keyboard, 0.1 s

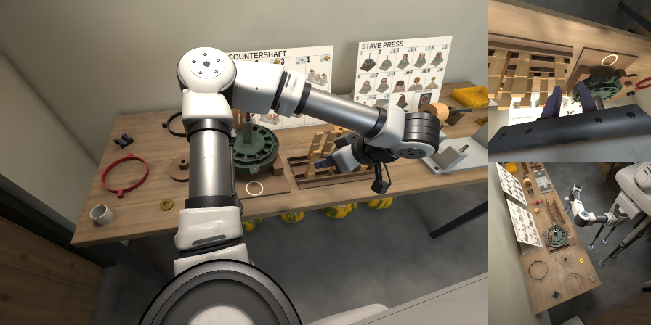R 217 426 368, -33 82 46, -81 0 -59, 31. Base. Camera 1417, 0 76 65, 100 0 0

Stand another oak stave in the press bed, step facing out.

> r6 w2 k2 q6 l2 x10
